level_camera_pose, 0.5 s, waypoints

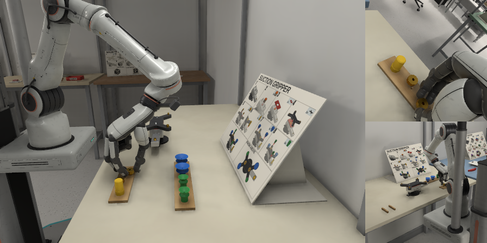R -168 374 696, 0 100 0, -93 0 -38, 16, tips 22 47 176, 34 84 178, 9 84 178, -14 57 87, -30 57 78. Base. Camera 1253, -1 31 95, 100 2 0
R458594424500600500407500462016t500500500i500500500m500500500r500500500l500500500 B500500500

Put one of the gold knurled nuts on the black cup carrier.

R458591424500600500407500462001t501514496i499492498m500492497r499501495l499502495
